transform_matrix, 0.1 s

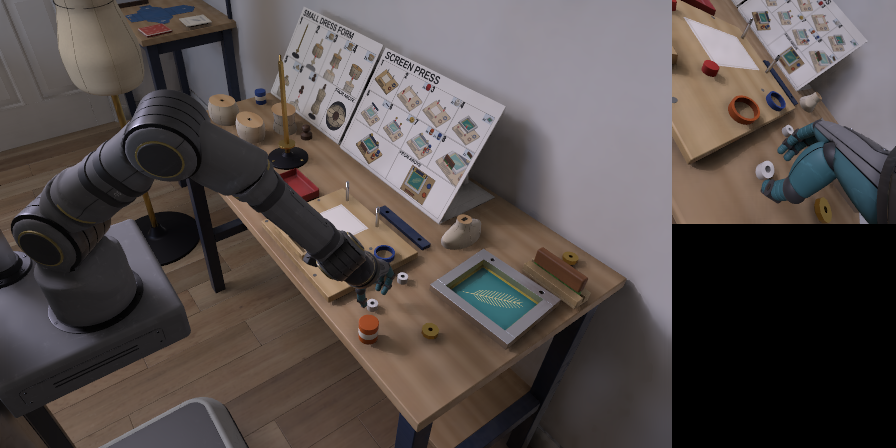R 500 -190 40, 0 0 -100, 97 24 0, 38, tips 12 14 104, 18 64 105, 4 65 105. Base. Camera 82 -691 762, 43 64 -64, 83 -56 0
matrix: -0.239 0.971 0.004 0.500 0.971 0.239 -0.003 -0.190 -0.004 0.003 -1.000 0.040; gripper: 0.038; thumb: 0.012 0.014 0.104; index: 0.018 0.064 0.105; middle: 0.004 0.065 0.105
base: 0.000 0.000 0.000

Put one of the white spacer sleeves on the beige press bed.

matrix: -0.240 0.971 0.004 0.500 0.971 0.240 -0.003 -0.188 -0.004 0.003 -1.000 0.029; gripper: 0.037; thumb: 0.013 0.016 0.104; middle: 0.004 0.063 0.105
